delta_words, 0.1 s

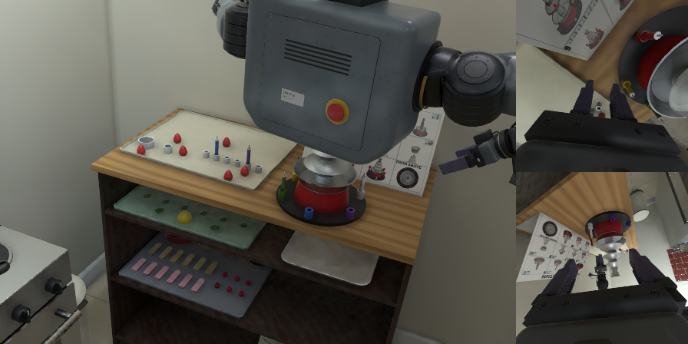R 542 591 1178, -58 64 50, -65 1 -76, 94. L 200 722 1563, 0 100 1, 12 0 -99, 32. Base. Camera 861, 4 49 87, 100 -7 0

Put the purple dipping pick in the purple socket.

R right 0 tipaway 0 L left 45 down 4 near 1 cw 4 B500500500
